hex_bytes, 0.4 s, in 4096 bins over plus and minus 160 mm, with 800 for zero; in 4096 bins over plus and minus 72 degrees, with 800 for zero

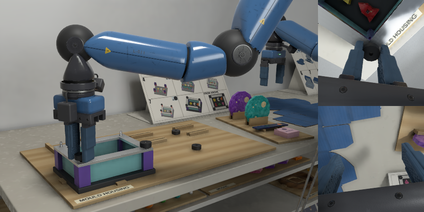R 444 204 1402, 0 100 0, -77 0 -63, 94. L -159 255 707, 0 100 0, 89 0 -46, 26. Base. Camera 345, 0 21 98, 100 -1 0

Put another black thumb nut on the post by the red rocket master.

8008008008008008000007FC7FD8027FF7FDDABFEB800800800
